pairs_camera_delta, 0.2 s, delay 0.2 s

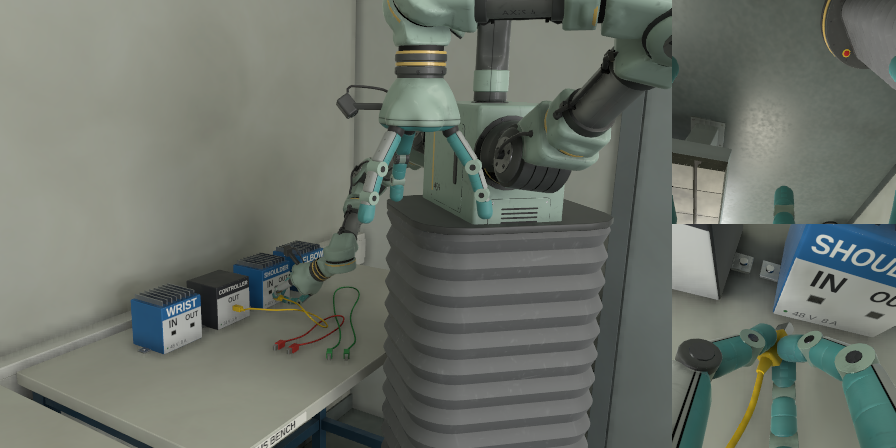R -150 191 1725, -67 45 59, 67 3 74, 5, tips 0 -15 149, 3 2 143, -12 7 147. L 97 -25 764, -1 98 22, -19 -22 96, 142, tips 0 82 147, 71 -41 147, -71 -41 147. Base. Camera 627, 1 -98 -22

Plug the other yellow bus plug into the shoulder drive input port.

R: position x=+20 y=-10 z=+14 rotation rx=-18.8 ry=-7.0 rz=+20.1 grip=-5 thumb thumb_x=+0 thumb_y=+9 thumb_z=-4 index index_x=-10 index_y=-5 index_z=-7 middle middle_x=+13 middle_y=-9 middle_z=-8 | L: position x=+0 y=+0 z=+0 rotation rx=+0.0 ry=+0.0 rz=+0.1 | base forward=+0 left=+0 turn_left=+0.0
